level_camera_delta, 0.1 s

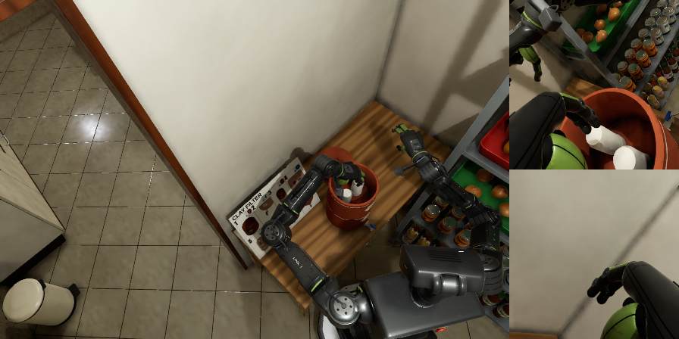R 427 1258 779, -13 77 63, -16 -64 75, 55, tips 15 12 125, 24 82 126, 6 82 125, -10 40 66, -21 39 60. L 213 1281 594, 0 100 0, -97 0 -24, 56, tips 16 -11 125, 24 -82 125, 6 -82 125, -10 -40 62, -22 -40 57. Base. Camera 1645, -11 88 47, 99 13 0

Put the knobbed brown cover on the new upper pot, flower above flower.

R500500500500500500501t500499500i500500500m500499500l500500500 L500496500500500500499t500500500m500500500r500500502l501500501 B500500500
